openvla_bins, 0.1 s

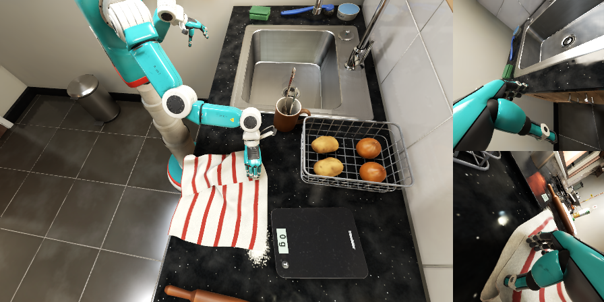R 92 50 663, 6 49 87, 7 87 -49, 54, tips 10 -1 82, 14 63 83, 3 63 83, -8 63 80, -18 62 71. L -109 -427 805, 9 47 88, -81 54 -21, 63, tips 10 8 81, 14 -69 82, 3 -70 83, -8 -70 80, -19 -69 68. Camera 625, -9 -47 -88

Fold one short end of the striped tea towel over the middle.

128 128 128 128 128 128 178 128 130 128 128 126 128 128 126 128 128 126 128 128 125 129 128 128 128 128 128 128 255 128 128 128 128 128 128 128 128 128 128 128 128 128 128 128
